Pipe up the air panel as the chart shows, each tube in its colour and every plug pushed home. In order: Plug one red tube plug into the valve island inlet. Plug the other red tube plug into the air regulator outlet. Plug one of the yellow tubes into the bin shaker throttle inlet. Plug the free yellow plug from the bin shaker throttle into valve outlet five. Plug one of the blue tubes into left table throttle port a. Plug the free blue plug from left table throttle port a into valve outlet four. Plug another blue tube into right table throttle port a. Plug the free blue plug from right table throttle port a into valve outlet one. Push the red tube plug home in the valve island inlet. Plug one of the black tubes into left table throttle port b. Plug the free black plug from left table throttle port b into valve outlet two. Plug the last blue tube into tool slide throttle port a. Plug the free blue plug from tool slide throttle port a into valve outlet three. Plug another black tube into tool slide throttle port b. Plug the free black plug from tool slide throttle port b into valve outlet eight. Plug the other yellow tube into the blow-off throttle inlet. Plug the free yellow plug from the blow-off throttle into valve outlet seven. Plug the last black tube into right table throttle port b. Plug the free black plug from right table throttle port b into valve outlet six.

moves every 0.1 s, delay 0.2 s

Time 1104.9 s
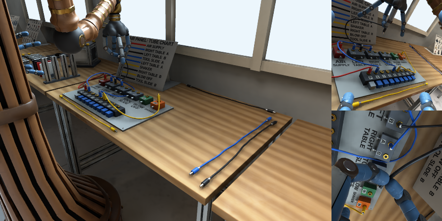C527 R439571563500600500593500537000t500492665i629500671m500510664r379500675e416533468 L337564544598498518504405468196t500610679i610500679m500391679r391500679e287495455

R473500502500505500500
R473502496
R473505490
R474507485
R476509482501499501500
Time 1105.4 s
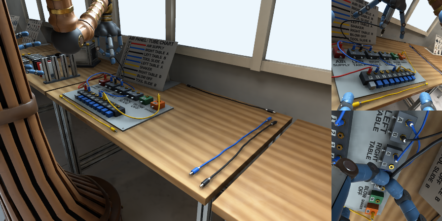C527 R427571564500600500595500531000t500492665i629500671m500510664r379500675e415534467 L337564544598498518504405468196t500610679i610500679m500391679r391500679e287495455

R478511481
R480511481500498501500
R482510482
R485511484500497500500
R487512484500495500500
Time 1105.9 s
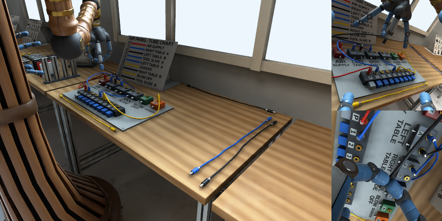C527 R414577554500600501594500533000t500492664i629500671m500510664r379500675e419536456 L337564543598498518504405468196t500610679i610500679m500391679r391500679e287495455

R489513483499495501500
R490513483500496501500
R490514483500495501500
R491514485500495501500
R494514488500495500500
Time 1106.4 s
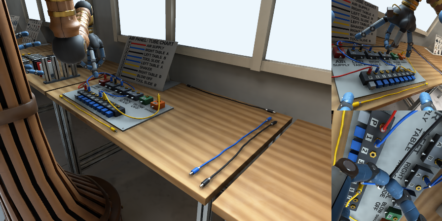C527 R406584546500600500591500541000t500492664i629500671m500510664r379500675e424537447 L337564543598498518504405468196t500610679i610500679m500391679r391500679e287495455

R495513490500495500500
R497513493500496501500
R498512496500497501500
R499510498500498500500
R500510499
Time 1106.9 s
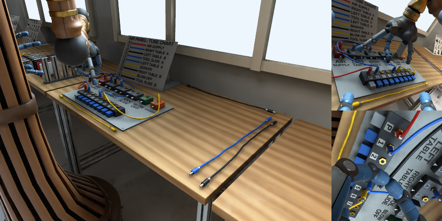C527 R403591541499600500588501548000t500492664i629500671m500510664r379500675e427537441 L337564543598498518504405468196t500610679i610500679m500391679r391500679e287495455

R501509500500499500500
R501508500
R501508499
R501508499
R501506500
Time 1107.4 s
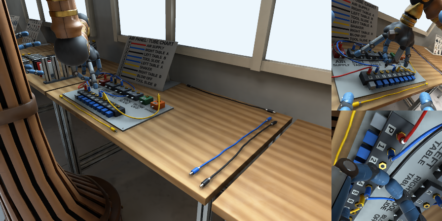C527 R403597540500600500587500550000t500492664i629500671m500510664r379500675e428537441 L337564543598498518504405468196t500610679i610500679m500391679r391500679e287495455

R501504500500499500500
hold
hold
hold
hold
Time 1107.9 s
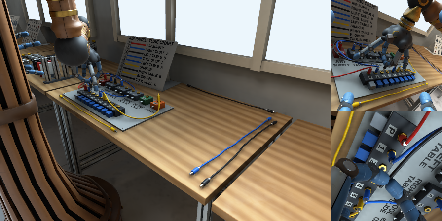C527 R403599540500600500586500551000t500492664i629500671m500510664r379500675e428537441 L337564543598498518504405468196t500610679i610500679m500391679r391500679e287495455

hold
hold
hold
hold
hold
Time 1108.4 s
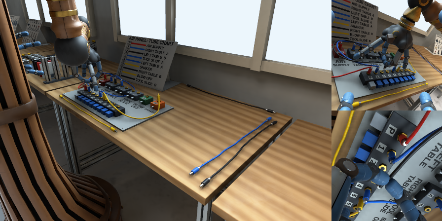C527 R403599540500600500586500551000t500492664i629500671m500510664r379500675e428537440 L337564543598498518504405468196t500610679i610500679m500391679r391500679e287495455

hold
hold
hold
hold
hold
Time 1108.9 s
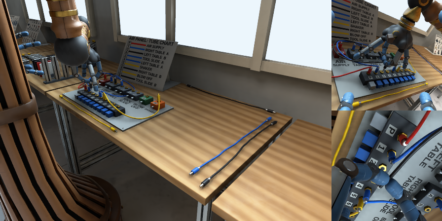C527 R403599540500600500586500551000t500492664i629500671m500510664r379500675e428537440 L337564543598498518504405468196t500610679i610500679m500391679r391500679e287495455

hold
hold
hold
hold
hold
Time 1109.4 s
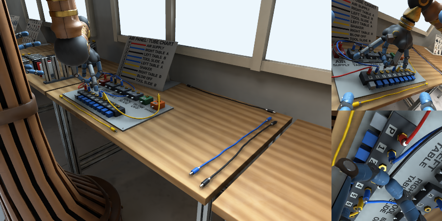C527 R403599540500600500586500551000t500492664i629500671m500510664r379500675e428537440 L337564543598498518504405468196t500610679i610500679m500391679r391500679e287495455

hold
hold
hold
hold
hold
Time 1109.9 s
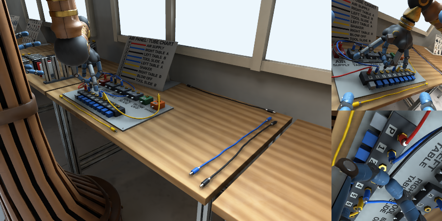C527 R403599540500600500586500551000t500492664i629500671m500510664r379500675e428537440 L337564543598498518504405468196t500610679i610500679m500391679r391500679e287495455

hold
hold
hold
hold
hold
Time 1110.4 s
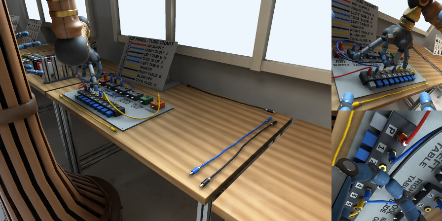C527 R403599540500600500586500551000t500492664i629500671m500510664r379500675e428537440 L337564543598498518504405468196t500610679i610500679m500391679r391500679e287495455

hold
hold
hold
hold
hold
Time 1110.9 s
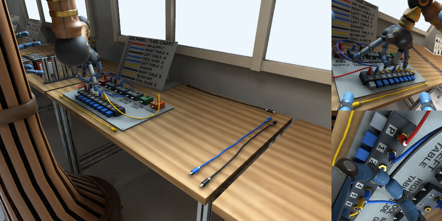C527 R403599540500600500586500551000t500492664i629500671m500510664r379500675e428537440 L337564543598498518504405468196t500610679i610500679m500391679r391500679e287495455

hold
hold
hold
hold
hold
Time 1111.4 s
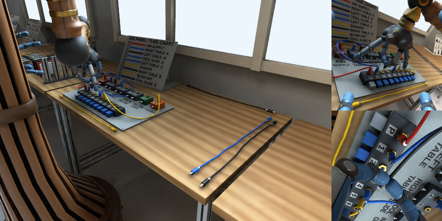C527 R403599540500600500586500551000t500492664i629500671m500510664r379500675e428537440 L337564543598498518504405468196t500610679i610500679m500391679r391500679e287495455

hold
hold
hold
hold
hold
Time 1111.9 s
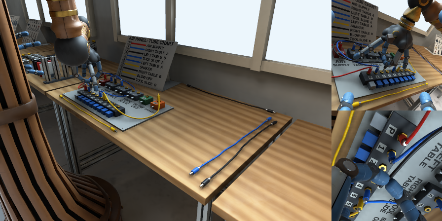C527 R403599540500600500586500551000t500492664i629500671m500510664r379500675e428537440 L337564543598498518504405468196t500610679i610500679m500391679r391500679e287495455

hold
hold
hold
hold
hold
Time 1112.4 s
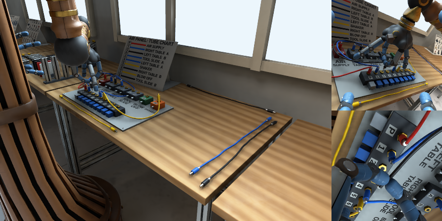C527 R403599540500600500586500551000t500492664i629500671m500510664r379500675e428537440 L337564543598498518504405468196t500610679i610500679m500391679r391500679e287495455

hold
hold
hold
hold
hold
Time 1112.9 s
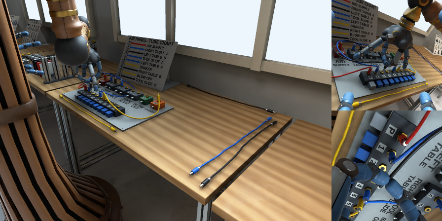C527 R403599540500600500586500551000t500492664i630500671m500510664r379500675e428537440 L337564543598498518504405468196t500610679i610500679m500391679r391500679e287495455

hold
hold
hold
hold
hold
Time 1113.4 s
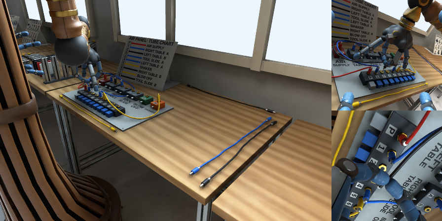C527 R403599540500600500586500551000t500492664i630500671m500510664r379500675e428537440 L337564543598498518504405468196t500610679i610500679m500391679r391500679e287495455

hold
hold
hold
hold
hold
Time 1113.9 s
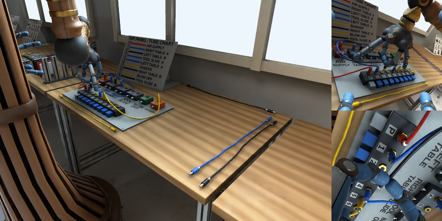C527 R403599540500600500586500551000t500492664i630500671m500510664r379500675e428537440 L337564543598498518504405468196t500610679i610500679m500391679r391500679e287495455

hold
hold
hold
hold
hold
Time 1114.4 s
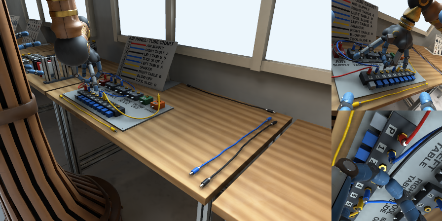C527 R403599540500600500586500551000t500492664i630500671m500510664r379500675e428537440 L337564543598498518504405468196t500610679i610500679m500391679r391500679e287495455

hold
hold
hold
hold
R501501500
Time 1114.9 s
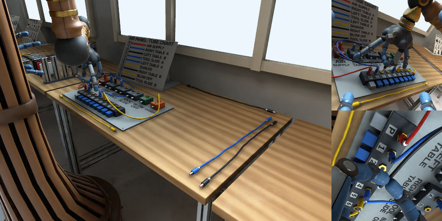C527 R403599540500600500586500551000t500492664i630500671m500510664r379500675e428537440 L337564543598498518504405468196t500610679i610500679m500391679r391500679e287495455

R501502500
R501502500
R502502500
R502503500
R502504500
